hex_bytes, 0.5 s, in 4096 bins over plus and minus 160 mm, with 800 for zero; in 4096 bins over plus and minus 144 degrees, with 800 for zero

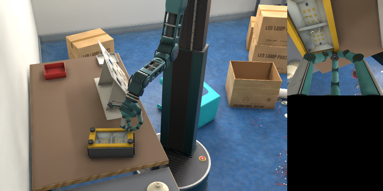R -59 1021 1163, -1 100 1, 65 0 76, 18, tips 0 -19 152, 14 8 152, -15 9 151. Base. Camera 1117, 0 58 81, 100 0 0

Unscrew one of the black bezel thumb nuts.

8058017FE7FE801878E0080070687F92D8B08C56DD8A68BA800800800
